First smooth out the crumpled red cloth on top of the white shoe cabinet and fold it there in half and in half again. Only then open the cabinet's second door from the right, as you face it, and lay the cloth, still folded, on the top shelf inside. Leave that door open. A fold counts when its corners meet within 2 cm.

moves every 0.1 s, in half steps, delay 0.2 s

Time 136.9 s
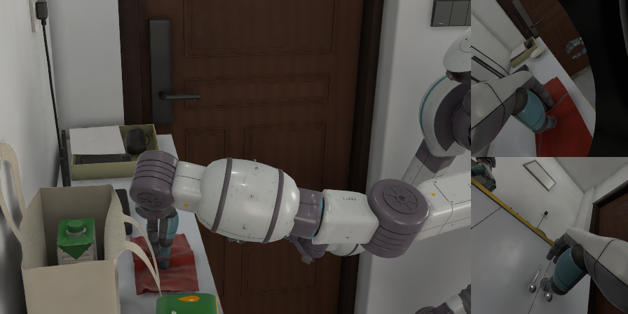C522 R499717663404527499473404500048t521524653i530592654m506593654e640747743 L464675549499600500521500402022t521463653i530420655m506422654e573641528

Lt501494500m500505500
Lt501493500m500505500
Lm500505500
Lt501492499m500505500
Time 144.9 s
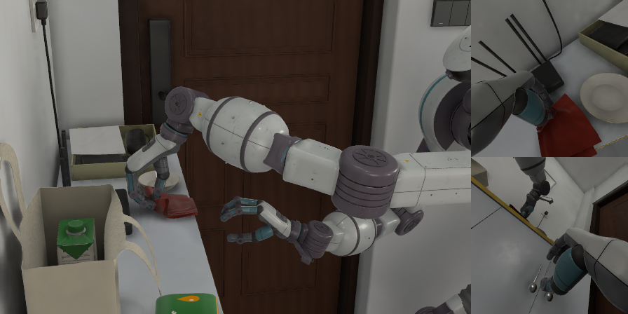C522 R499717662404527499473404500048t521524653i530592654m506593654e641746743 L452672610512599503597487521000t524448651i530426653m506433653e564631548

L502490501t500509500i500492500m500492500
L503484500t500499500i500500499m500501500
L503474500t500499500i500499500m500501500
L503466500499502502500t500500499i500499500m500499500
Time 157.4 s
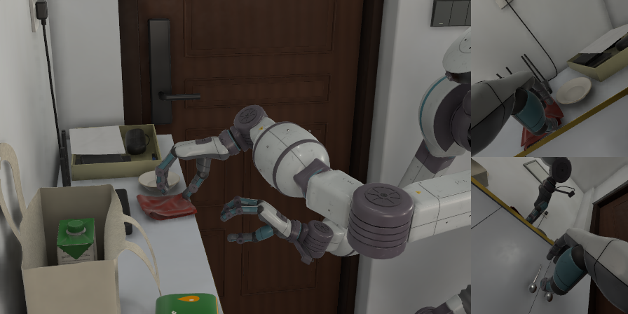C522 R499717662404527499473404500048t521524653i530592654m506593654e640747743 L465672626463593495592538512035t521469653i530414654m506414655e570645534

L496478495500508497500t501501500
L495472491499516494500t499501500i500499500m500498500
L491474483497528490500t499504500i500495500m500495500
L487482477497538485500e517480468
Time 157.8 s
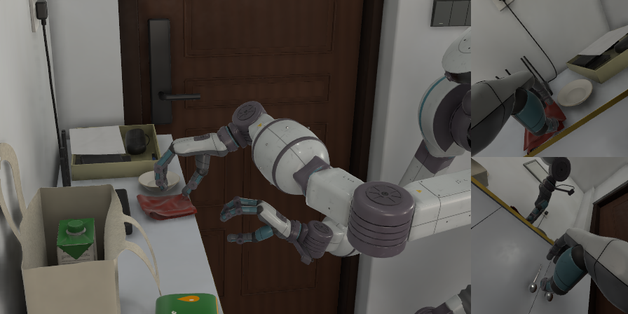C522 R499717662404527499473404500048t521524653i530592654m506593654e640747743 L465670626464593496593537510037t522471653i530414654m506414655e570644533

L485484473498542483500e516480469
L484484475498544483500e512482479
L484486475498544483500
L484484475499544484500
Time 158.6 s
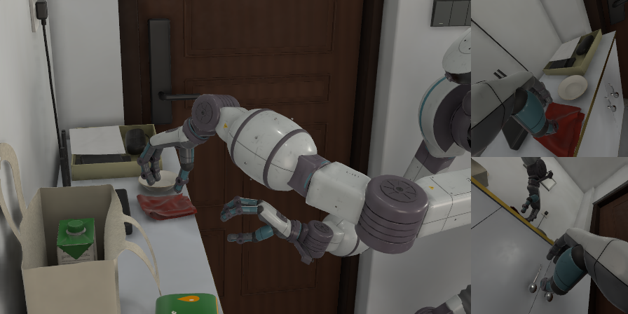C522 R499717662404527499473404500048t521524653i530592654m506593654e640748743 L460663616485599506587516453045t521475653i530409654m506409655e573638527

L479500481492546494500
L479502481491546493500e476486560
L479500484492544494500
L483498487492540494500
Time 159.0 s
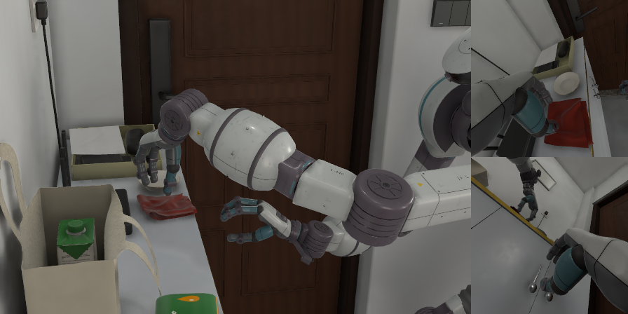C522 R499717662404527499473404500048t521524653i530592654m506593654e640748743 L455662612495600505563507423045t521475653i530409654m506409655e569639536

L487502490492530497500
L491500493494520498500
hold
hold
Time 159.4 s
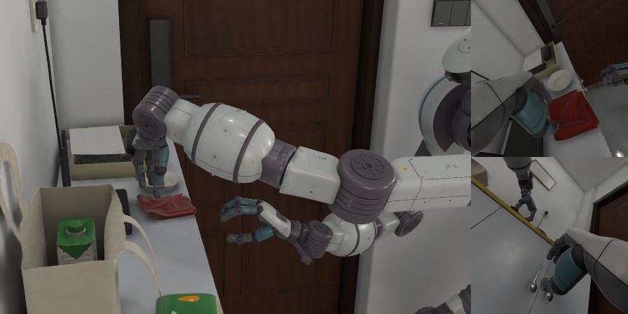C522 R499717662404527499473404500048t521524653i530592654m506593654e641747743 L452662609499600501542501409045t521475653i530409654m506409655e563635551

L501500498500500500500
hold
hold
L496514499498506499500
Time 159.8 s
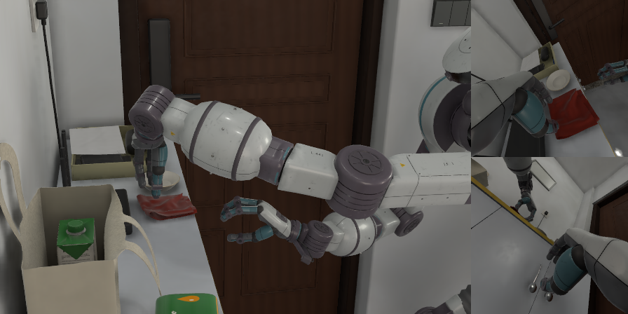C522 R499717663404527499473404500048t521524653i530592654m506593654e641747743 L452662608500600500538500408045t521475653i530409654m506409655e562634554

L492526497498510499500
L491538498500510500500
L494542498499510502500
L497536498
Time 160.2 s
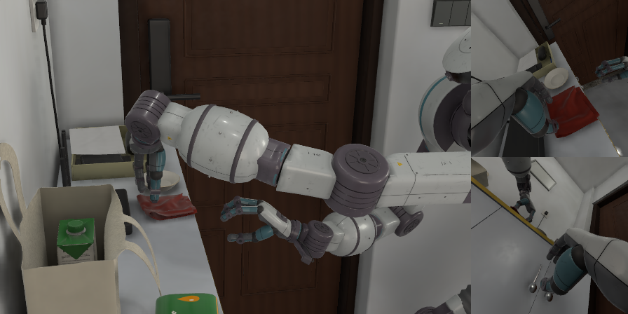C522 R499717662404527499473404500048t521524653i530592654m506593654e641747743 L451666608500600500534500406045t521475653i530409654m506409655e561634557

L500522500
L500512500
hold
hold
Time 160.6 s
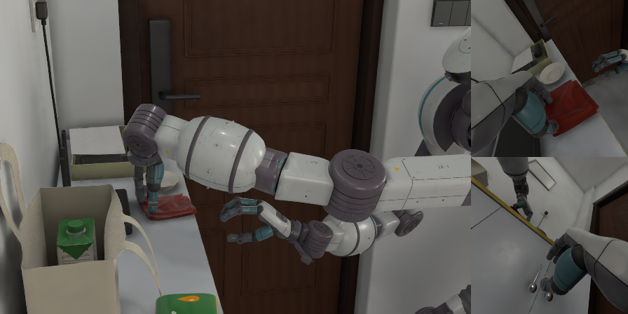C522 R499717662404527499473404500048t521524653i530592654m506593654e641747743 L451672607500600499530499405045t521475653i530409654m506409655e561638558

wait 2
L500502500
L500506500
L500506500
L500506500
L500506500
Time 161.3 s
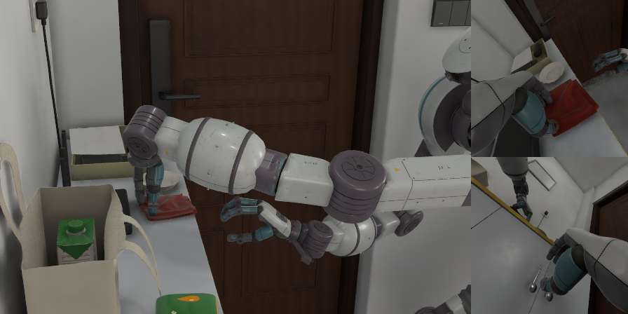C522 R499717662404527499473404500048t521524653i530592654m506593654e641747743 L450673607500600499530499405045t521475653i530409654m506409655e561639558

L500506500
L500504500
L501506498500502500500
L499506494501504498500
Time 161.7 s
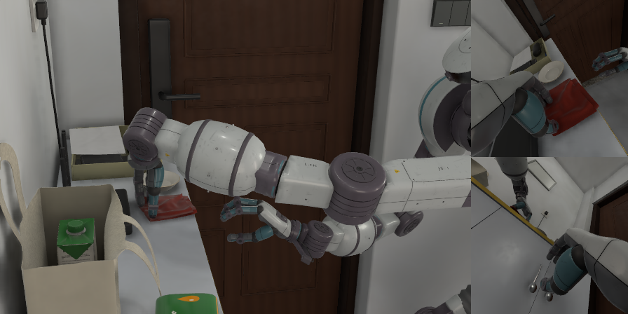C522 R499717662404527499473404500048t521524653i530592654m506593654e641747743 L450674607500600499530499405045t521475653i530409654m506409655e561639558

L499506492501506498500
L499506489500510500500
L499506484500510500500t500501500
L498508486500508500500
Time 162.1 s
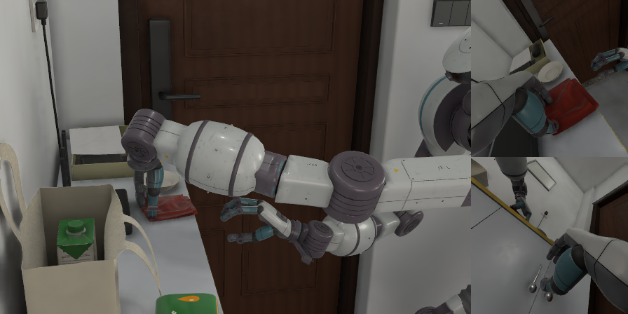C522 R499717662404527499473404500048t521524653i530592654m506593654e641747743 L450674607500600500528500404045t521474653i530409654m506409655e560639559

L499508489t500502500i500501501
L499506494498502499500
hold
L498508499t499502500
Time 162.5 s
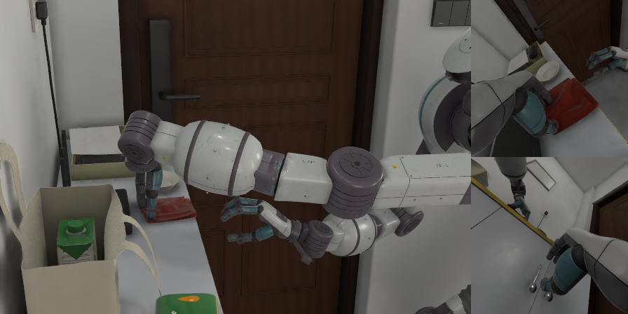C522 R499717662404527499473404500048t521524653i530592654m506593654e641747743 L451675605500600500522500402044t522473653i530408655m506409655e560638562

hold
L495508496i500502499
L490508497
L490508497t500501500
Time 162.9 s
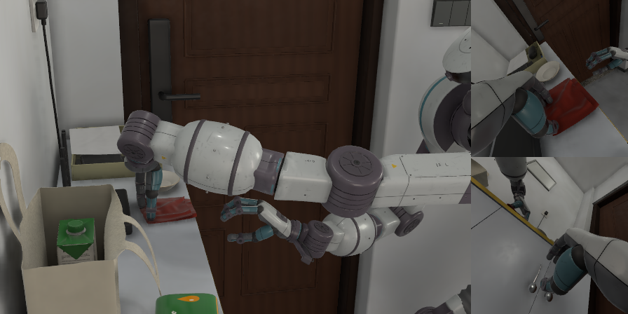C522 R499717662404527499473404500048t521524653i530592654m506593654e641747743 L451674605500600500522500402046t521475653i530409655m506409655e560638562

hold
L497506498
hold
Li500499500
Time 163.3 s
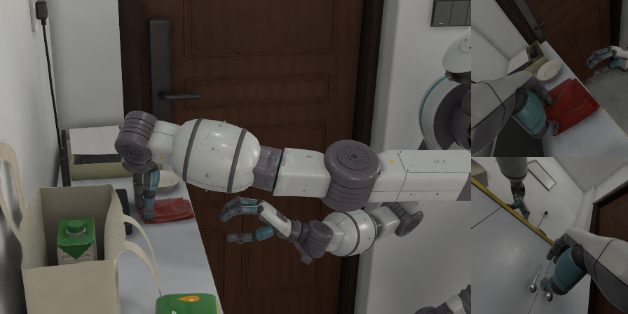C522 R499717663404527499473404500048t521524653i530592654m506593654e641747743 L449675604500600500522500402046t521476653i530410654m506409655e559636566

L500502500i500501500m500501500
L498496499t500496500i500502500m500503500
L498490499t500492499i500504499m500503499
L502476501500498500500t501480496i500512497m500507498
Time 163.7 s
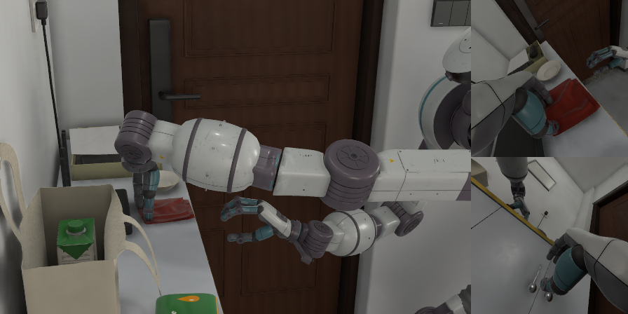C522 R499717663404527499473404500048t521524653i530592654m506593654e641747743 L449675604500600500522500402046t521476653i530410654m506409655e559636566

L506462505500494503500t502472493i500518496m500509497
L513464510498486506500t502480495i500513497m500508498
L521478516497478508500t499514504i500490503m500496502
L519490515499480507500t498522506
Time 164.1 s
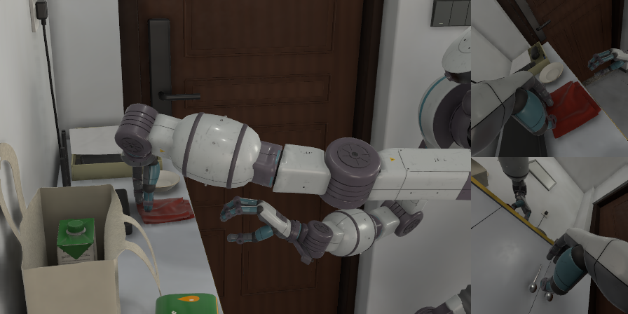C522 R499717663404527499473404500048t521524653i530592654m506593654e641747743 L449670605499600500524500403018t522457650i530422652m506417653e559634564

L511498509
hold
hold
R500500500
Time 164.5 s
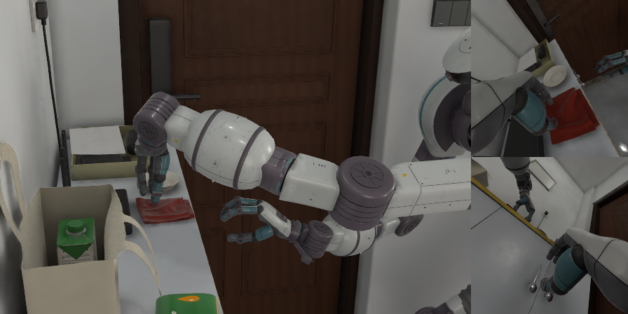C522 R499717662404527499473404500048t521524653i530592654m506593654e641747743 L453666607495600497536499407036t521469653i530413655m506413654e563639550

L503500502499498502500
L509498507498492503500
L517498513498482506500
L526498522498472509500
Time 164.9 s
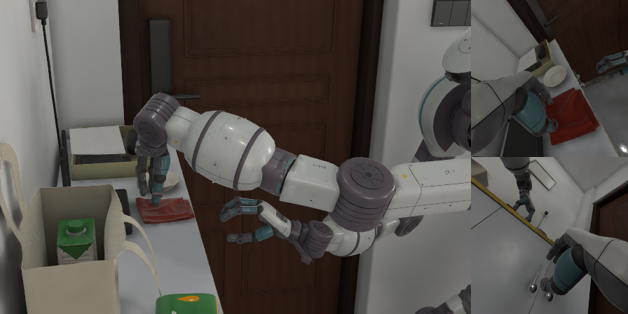C522 R499717662404527499473404500048t521524653i530592654m506593654e641747743 L453667608495600498536500407038t521471653i530413655m506413655e563639549

L534498529499466512500
L540498533497464513500
L541498535497462513500
L539498535497462513500e517484465
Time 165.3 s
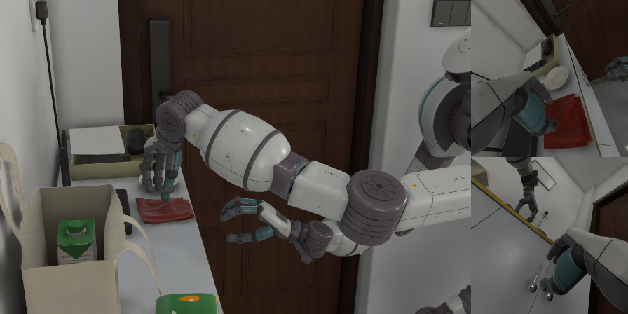C522 R499717662404527499473404500048t521524653i530592654m506593654e641747743 L457666612489599494553500415038t521471653i530413655m506413655e568641538

L534502531497466513500
L524510524497474510500
L516520515499482504500
L508530506
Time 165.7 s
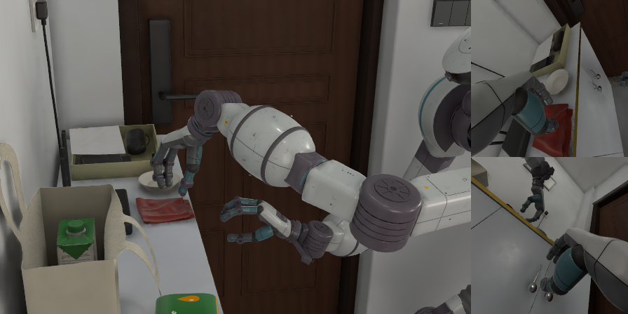C522 R499717662404527499473404500048t521524653i530592654m506593654e641747743 L465666618482598488572504431038t521471653i530413655m506413655e572639530

L502530501500498500500
L498522499
R500500500 L500512500
hold
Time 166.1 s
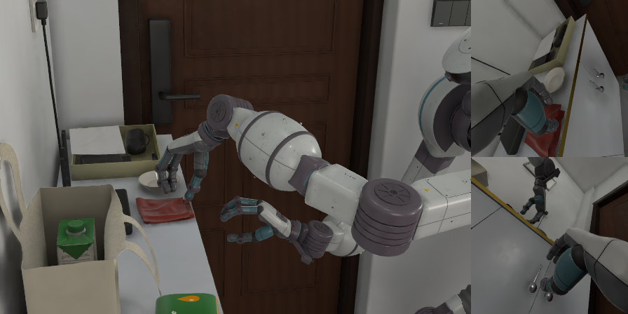C522 R499717662404527499473404500048t521524653i530592654m506593654e641747743 L468671621481597485579506439038t521471653i530413655m506413655e572641530

hold
hold
L500502497
L501504496
hold
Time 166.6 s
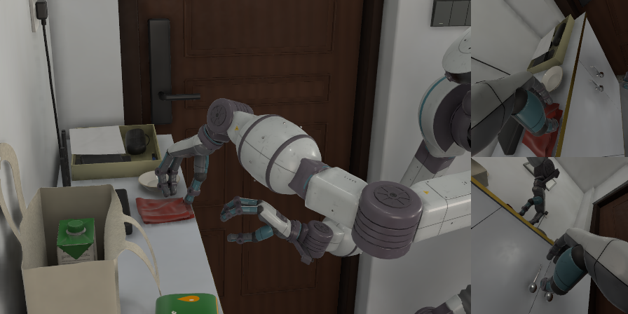C522 R499717662404527499473404500048t521524653i530592654m506593654e641747743 L468673621480597485579506439038t521471653i530413655m506413655e572642529

L501504498
L500506500
L500506500
L500504500
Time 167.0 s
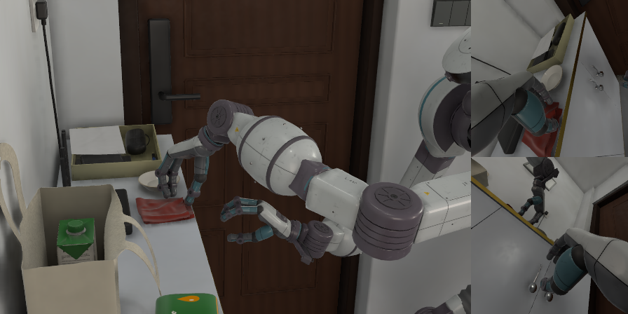C522 R499717662404527499473404500048t521524653i530592654m506593654e641747743 L468673620480597485579506439038t521471653i530413655m506413655e572643529

L500504500
L499506502t500497500i500501500
L496506502t501494499i500503499m500502499
L492506504t502486497i500508498m500504499
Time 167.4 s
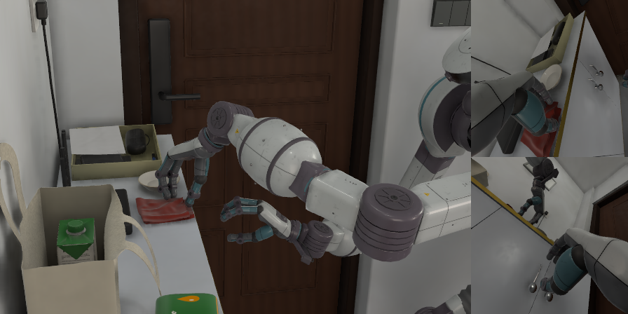C522 R499717662404527499473404500048t521524653i530592654m506593654e641747743 L468674620480597485579506439038t521471653i530413655m506413655e572643529

L491506505t503476494i500514497m500507498
L494504505t504470490i500518495m500510497
L495502506t503476491i500516495m500509497
L496502505t501490497i500508498m500506499
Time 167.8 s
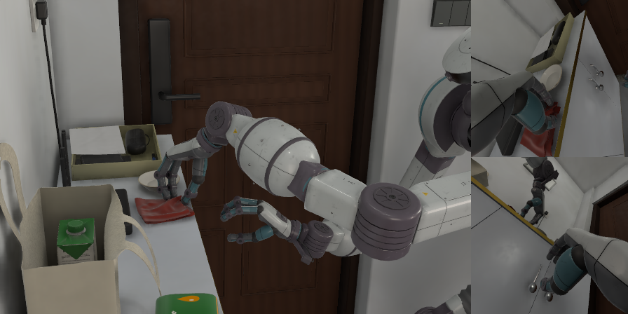C522 R499717662404527499473404500048t521524653i530592654m506593654e641747743 L467675621481597484579506439020t522459651i530421653m506417653e572643530

Lt500498501i499504500m500501501
L497504500t499504503i499501501m500499502
L498504499t499508504i500498502
Lt499507503i500498501m500500501
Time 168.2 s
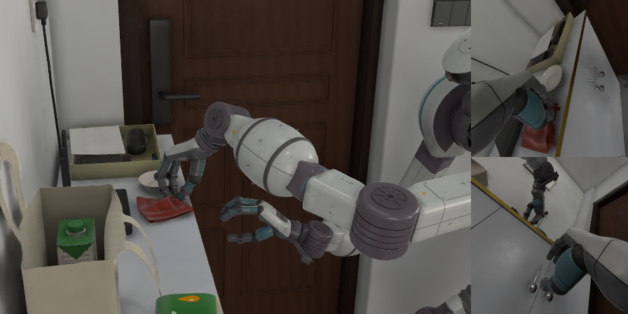C522 R499717662404527499473404500048t521524653i530592654m506593654e641747743 L466675622481597485579506439000t523446648i530427652m506425652e571644531

hold
Li500498501m500501501
L500502500t500503501
L500500500t499504501i500498501
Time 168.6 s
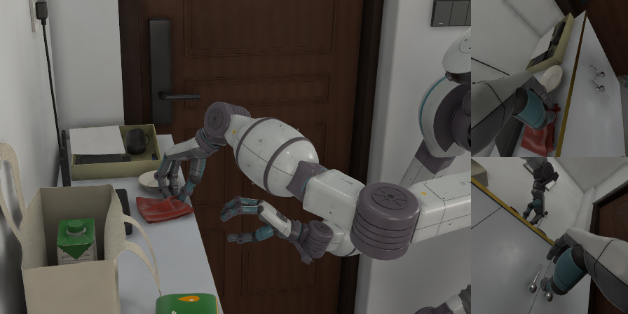C522 R499717662404527499473404500048t521524653i530592654m506593654e641747743 L466675622480597485579507439006t522452651i529427653m506424654e571644531

L498498499
L498496499t500504501i500498501m500499500
L500492500t500507501i500495501m500496500
L500490500t500511501i500493500m500493500
L500492500t500510501i500493500
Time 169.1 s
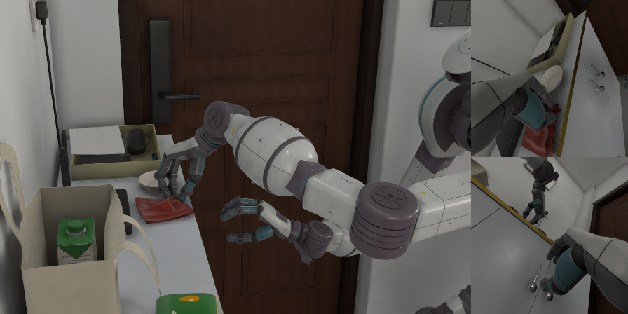C522 R499717662404527499473404500048t521524653i530592654m506593654e641747743 L466674622481597485579506439012t522456652i529425654m506424654e571643531

L500494500501502498500m500496500
L498490499502506497500
L498482496505512491500
L499474492508522483500t500498500
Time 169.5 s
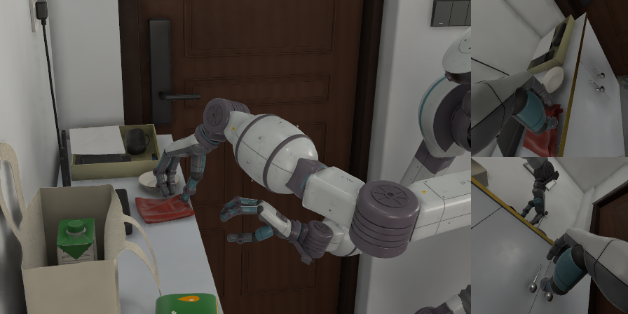C522 R499717662404527499473404500048t521524653i530592654m506593654e641747743 L466673622481597485579506439028t521466653i530418654m506417654e571643531

L499474489509530482500t500497500
L500478487509534482500t500494499i500502500m500501500
L500486487508536483500t500499500i500501500
L501490488505536486500t500501500i500502500m500502500
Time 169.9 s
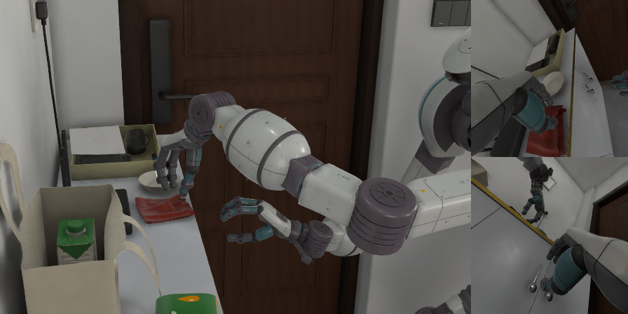C522 R499717662404527499473404500048t521524653i530592654m506593654e641747743 L466667620490599493567502425028t522465653i530417654m506417654e570642533

L502494491504532488500
L501494493503526492500
L501496496501516496500e495492514
hold
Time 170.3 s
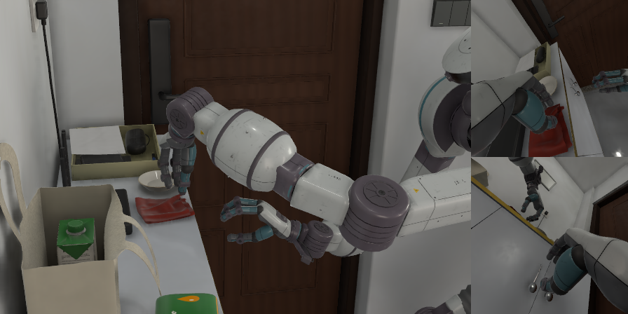C522 R499717662404527499473404500048t521524653i530592654m506593654e641747743 L467665618499600499546500411025t521465653i529419654m506419654e568643538

hold
hold
L500500500500500500500
L502502501499504507500t500496500i500503500m500503500
L505504504499508514500t500495500i500504500m500504500
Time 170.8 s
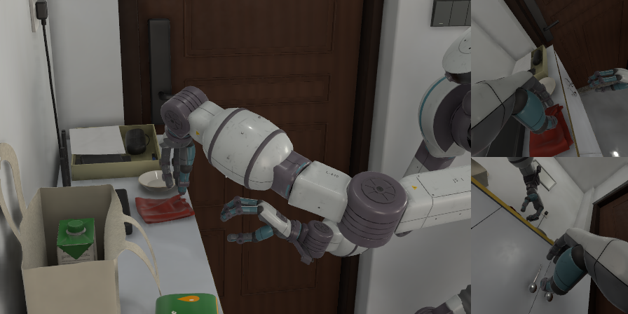C522 R499717662404527499473404500048t521524653i530592654m506593654e640748743 L467665618500600499541500409026t521465653i529419654m506419654e567642540

L511506506499512524500i500505500m500504500
L514508508497516530500t500497499i500502500m500501500
L514512508496520535500t501490497i500506498m500503499
L511512509496518535500t500501500i501500500m500499500
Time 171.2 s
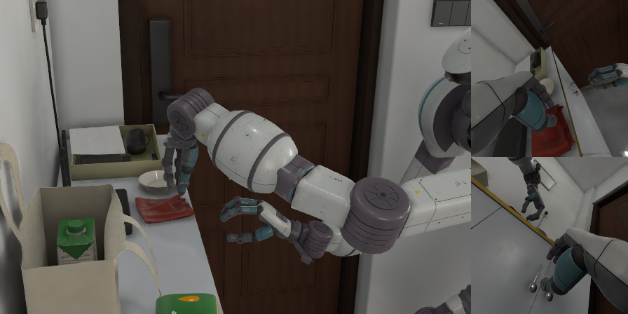C522 R499717662404527499473404500048t521524653i530592654m506593654e640747743 L468666619489599499536503407018t522461653i529423654m506422654e569645536

L509516505498514526500t500496499i500504499m500502500e519522469
L506522505499510517500t500491497i500506498m500503499e514518478
L503520502t501486496i500509497m500505498
L502518501499502502500t499506502i500496502m500500501
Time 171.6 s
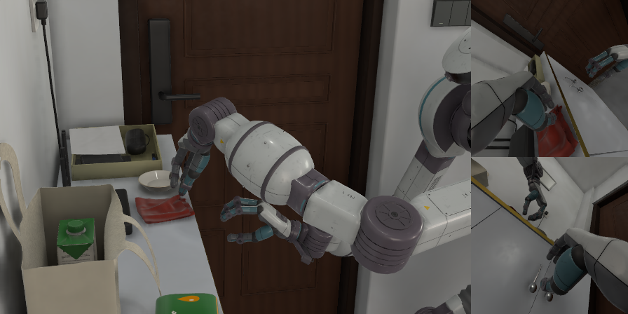C522 R499717662404527499473404500048t521524653i530592654m506593654e641747743 L469668620466594498523506403012t522457652i530426654m506423654e573650529

L500510500
L500504500
Lt500504501
Li500499500
